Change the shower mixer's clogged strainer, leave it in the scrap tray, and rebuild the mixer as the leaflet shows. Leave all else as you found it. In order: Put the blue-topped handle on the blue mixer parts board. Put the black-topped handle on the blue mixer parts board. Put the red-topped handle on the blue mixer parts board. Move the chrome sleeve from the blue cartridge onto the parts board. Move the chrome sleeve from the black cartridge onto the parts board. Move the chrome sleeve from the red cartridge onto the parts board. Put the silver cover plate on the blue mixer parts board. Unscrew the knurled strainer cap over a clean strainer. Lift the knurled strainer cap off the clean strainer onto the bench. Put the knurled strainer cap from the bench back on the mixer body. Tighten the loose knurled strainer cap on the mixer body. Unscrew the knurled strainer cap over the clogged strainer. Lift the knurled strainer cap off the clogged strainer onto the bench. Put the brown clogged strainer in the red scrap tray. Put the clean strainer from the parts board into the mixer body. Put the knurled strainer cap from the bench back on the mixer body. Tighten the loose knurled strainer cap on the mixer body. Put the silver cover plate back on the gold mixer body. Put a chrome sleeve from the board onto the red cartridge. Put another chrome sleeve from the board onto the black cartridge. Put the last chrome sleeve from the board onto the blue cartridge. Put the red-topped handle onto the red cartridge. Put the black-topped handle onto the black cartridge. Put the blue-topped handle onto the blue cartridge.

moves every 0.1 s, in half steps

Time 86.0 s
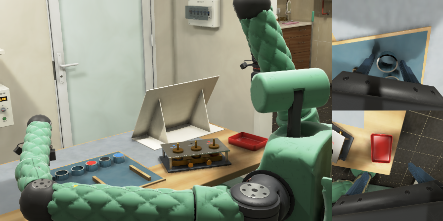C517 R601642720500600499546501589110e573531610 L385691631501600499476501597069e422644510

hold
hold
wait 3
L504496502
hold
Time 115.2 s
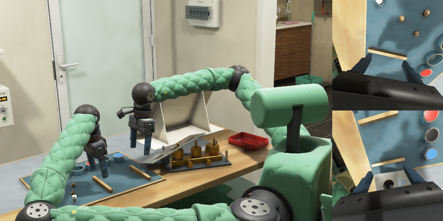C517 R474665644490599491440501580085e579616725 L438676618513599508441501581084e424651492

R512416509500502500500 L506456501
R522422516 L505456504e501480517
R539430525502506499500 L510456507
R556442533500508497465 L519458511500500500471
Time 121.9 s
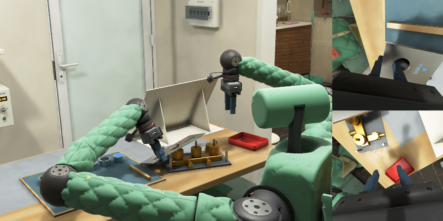C517 R567648702501600499475501597050e675646733 L496678643545588484463534586028e426647536

hold
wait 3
L500496500
L500492500
L500488500
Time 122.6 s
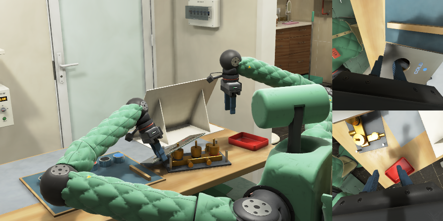C517 R567649702501600499475502597050e675646733 L495677643545588483464535586027e426647537

L500486500
L500484500
L500484500
L500484500
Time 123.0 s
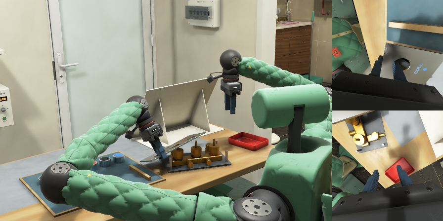C517 R567649702501600499475502597050e675646733 L496675643544588483463536586027e427646537

L500484500
L500484500
L500484500
L500484500
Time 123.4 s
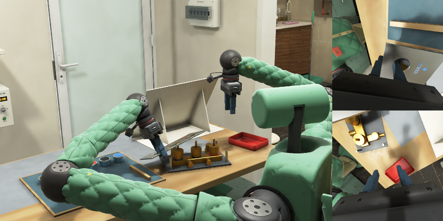C517 R567649702501600499475502597050e675646733 L496673644544588483463536586027e427644537

L500484500
L500484497
L502484496
L502484496
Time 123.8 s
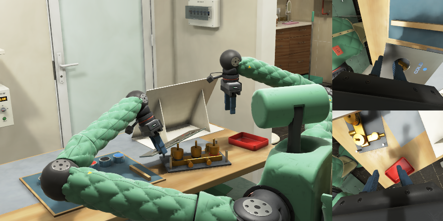C517 R567649702501600499475502597050e675646733 L496670644544588484462535586027e427643537

L500482497
L500482497
L500484497
L500486497
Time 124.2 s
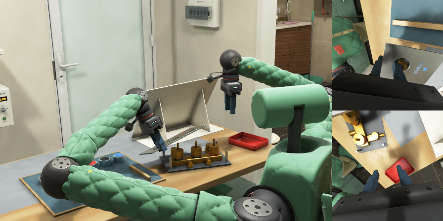C517 R567649702501600499475502597050e675646733 L496668644544588484462535586027e427642537

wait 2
L500496497
hold
L500494497
L500488497
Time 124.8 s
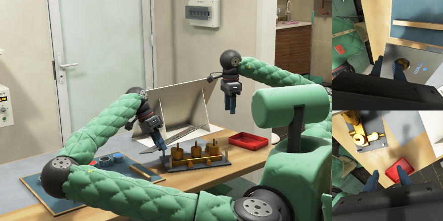C517 R567649702501600499475502597050e675646733 L496667644544588484462535586027e427641537

L499482496
L496476495
L495472494
L494466492504500502500
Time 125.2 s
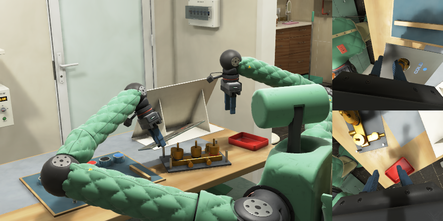C517 R567649702501600499475502597050e675646733 L495662643544588484462535586027e428640537

L491464492505498504500
L487464487505498506500
L482468483504496509500
L473472478507496512500
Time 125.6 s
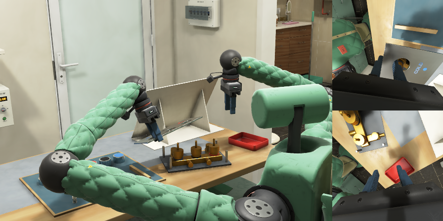C517 R567649702501600499475502597050e675646733 L491656641539591487459530586027e428635534

L465478474508496514500
L460490468508496514500
L460498465507496515500e497490460
L458504464507494515500
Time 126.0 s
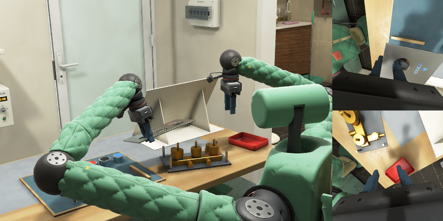C517 R567649702501600499475502597050e675646733 L483655635530595492453521586027e428632524

L458504464507494515500
L455508461508494517500
L454506460509496516500
L454504460509496516500
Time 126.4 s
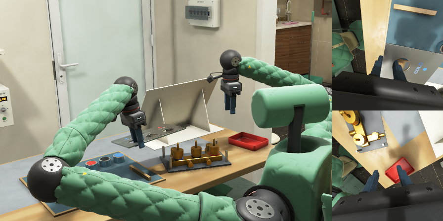C517 R567649702501600499475502597050e675646733 L473657627519598498448512585027e427632513

L451502459508494517500
L452502461508494517500
L454504460508496517500
L457510460507496512500
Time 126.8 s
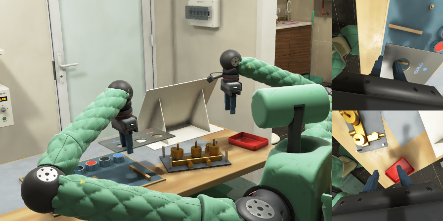C517 R567649702501600499475502597050e675646733 L463659619507600503444501583027e427632501

L458514462505498506500e499514456
L463522465502498503500
L470528470
L477538477
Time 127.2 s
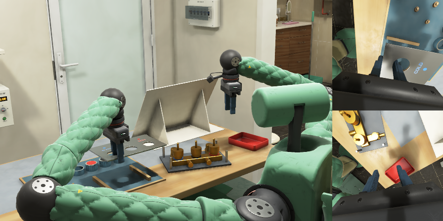C517 R567649702501600499475502597050e675645733 L456665613504600505443499582027e426636491

L485542484
L493544490
L497544492
L501542494
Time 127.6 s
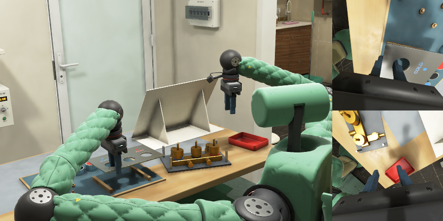C517 R567649702501600499475502597050e675645733 L454674611505600504443499582027e426641488

L502540496
L502536499
L502530499
L500526497e498512501
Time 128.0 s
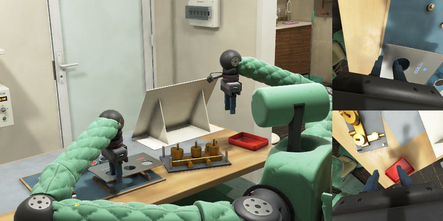C517 R567649702501600499475502597050e675645733 L454682611505600504443499582027e425645488

L500524497
L500520497
L500514497
L500506497
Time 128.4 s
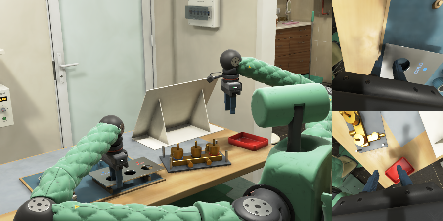C517 R567649702501600499475502597050e675645733 L454687611505600504443499582027e425647487

hold
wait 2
L502498499
L500502500
L500504497
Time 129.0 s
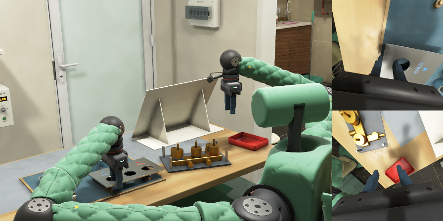C517 R567649702501600499475502597050e675645733 L454687611505600504443499582027e425647487

L500502497
L500502497
L502502499
L502502499
